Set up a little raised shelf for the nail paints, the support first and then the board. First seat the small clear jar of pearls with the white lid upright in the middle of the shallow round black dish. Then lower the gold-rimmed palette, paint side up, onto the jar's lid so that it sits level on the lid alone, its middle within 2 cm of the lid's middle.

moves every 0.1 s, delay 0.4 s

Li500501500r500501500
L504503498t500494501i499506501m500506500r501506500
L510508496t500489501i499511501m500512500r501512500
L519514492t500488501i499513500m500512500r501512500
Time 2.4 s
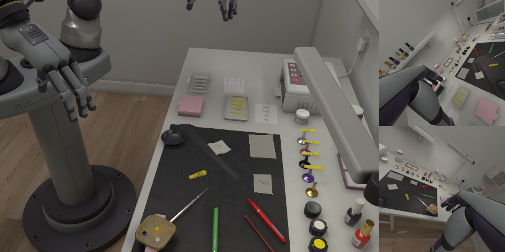C539 R441594389500600501583500444106t516488636i528615637m506616638r482616634 L515589490500600500417500556106t517512636i528385637m506384638r482384634

L527520488500499499500t500488500i499511500m500512500r501512500
L533525485500498499500t500497500i500501500m500501500r500505500
L536527483499498498500t500486501i500506501m500505500r500505500
L538528483499498497500t500497500i500503500
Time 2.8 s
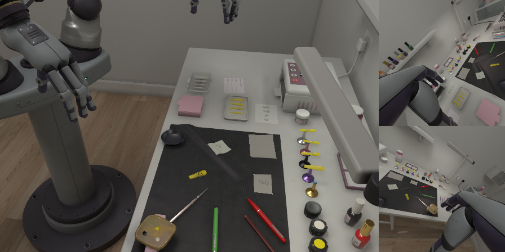C539 R441594389500600501583500444106t516488636i528615637m505616638r482616634 L518591488500600500417500556094t517504637i528394638m506393638r483393634

L536526484500498497500t500492500i500504500m500503500r500502500
L537527483500497497500t501483498i499510499m500506499
L539529481499497497500t500502500i500499500m500501500
L540530480499497497500t500509499
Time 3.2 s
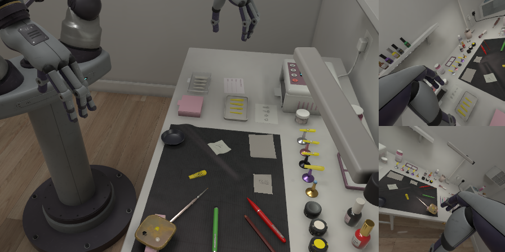C539 R441594389500600500583500444106t516488636i528615637m505616638r482616634 L533602482501600500416501554074t517491638i527402639m506400638r484402634

L540528480499497497500t499512500i500495500
L540528481499497497500
L539528483500498497500
L538527485500499497500
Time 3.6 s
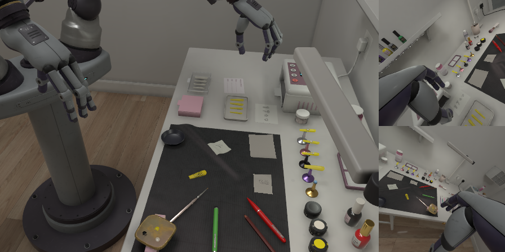C539 R441594389500600500583500444106t516488636i528615637m505616638r482616634 L550615474504600500414504550063t517485637i526407638m506405638r484403634

L537527486499499498500
L535525487499499498500
L531520488500499498500
L524514491
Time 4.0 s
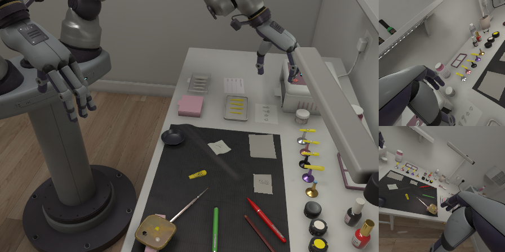C539 R441594389500600500583500444106t516488636i528615637m505616638r482616634 L564626467507600500412506547073t516493637i527404638m505404638r484403634

L517510493
L510505496
hold
L501499499
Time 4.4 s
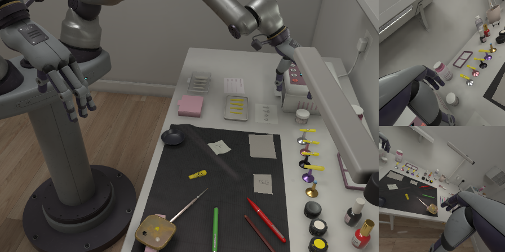C539 R441594389500600500583500444106t516488636i528615637m505616638r482616634 L580638461509600499412508546073t516494637i527404638m506404638r484403634

L501499499500500500500
hold
hold
L500502500
